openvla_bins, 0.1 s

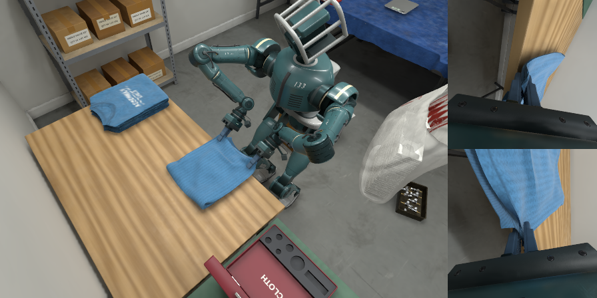R -15 -48 1351, -58 81 10, -44 -21 -87, 7. L 116 77 1257, -66 74 15, -42 -19 -88, 6. Base. Camera 1871, 0 -60 -80

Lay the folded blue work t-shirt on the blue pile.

128 126 125 129 129 128 15 128 126 125 129 130 126 14 128 128 128
